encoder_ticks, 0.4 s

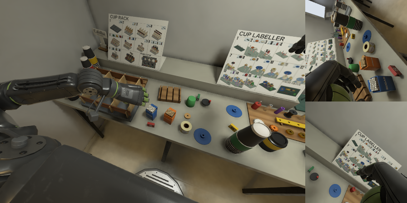R joints 93 47 -46 105 -109 112 -135, 473 -247 433, 0 0 -100, 100 0 0, 96, tips 15 -12 123, 21 106 124, 4 106 125, -13 107 122, -28 104 102. L joints 46 80 -53 140 72 -46 -31, 371 197 184, 50 7 -87, -13 99 0, 22, tips 15 -29 124, 21 -65 126, 4 -65 125, -13 -65 121, -27 -68 109. Torso joints 418. Base. Head 20 52. Camera 92 24 601, 58 21 -79, 34 -94 0
3103,2585,1530,3244,813,3321,517,96,15,-12,123,21,106,124,4,106,125,-13,107,122,-28,104,102,2576,2954,1444,3643,2863,1525,1692,22,15,-29,124,21,-65,126,4,-65,125,-13,-65,121,-27,-68,109,418,0,0,2048,2277,2640

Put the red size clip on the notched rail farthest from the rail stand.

3111,2565,1520,3238,806,3326,526,96,15,-12,123,21,106,124,4,106,125,-13,107,122,-28,104,102,2570,2970,1442,3631,2883,1546,1666,21,15,-29,124,21,-65,126,4,-65,125,-13,-65,121,-27,-68,109,419,-12,-34,2048,2275,2639
